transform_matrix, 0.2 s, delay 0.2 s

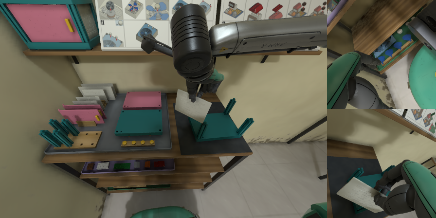R 420 -144 1058, 8 -8 -99, 71 -70 12, 0, tips 15 39 124, 24 53 125, 7 54 125, -10 43 56, -22 42 50. L 68 248 469, 4 7 -100, -99 10 -3, 96, tips 15 12 123, 21 -106 124, 4 -106 125, -13 -107 122, -28 -104 102. Base. Head -6 36. Camera 149 -12 1281, 71 -8 -70, -10 -99 1
right matrix: 0.700 0.709 0.084 0.420 0.714 -0.696 -0.081 -0.144 0.001 0.117 -0.993 1.058; gripper: 0.000; thumb: 0.015 0.039 0.124; index: 0.024 0.053 0.125; middle: 0.007 0.054 0.125; ring: -0.010 0.043 0.056; little: -0.022 0.042 0.050
left matrix: -0.097 -0.995 0.037 0.068 -0.993 0.100 0.065 0.248 -0.068 -0.030 -0.997 0.469; gripper: 0.096; thumb: 0.015 0.012 0.123; index: 0.021 -0.106 0.124; middle: 0.004 -0.106 0.125; ring: -0.013 -0.107 0.122; little: -0.028 -0.104 0.102
base: 0.000 0.000 0.000
head: -0.106 0.628

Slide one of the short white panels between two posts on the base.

right matrix: 0.700 0.709 0.084 0.420 0.714 -0.695 -0.084 -0.142 -0.001 0.119 -0.993 1.059; thumb: 0.017 0.052 0.119; index: 0.022 0.045 0.122; middle: 0.006 0.049 0.123; ring: -0.011 0.042 0.056; little: -0.021 0.041 0.051
left matrix: -0.097 -0.995 0.037 0.068 -0.993 0.099 0.063 0.249 -0.066 -0.030 -0.997 0.468
base: -0.019 -0.021 -0.064
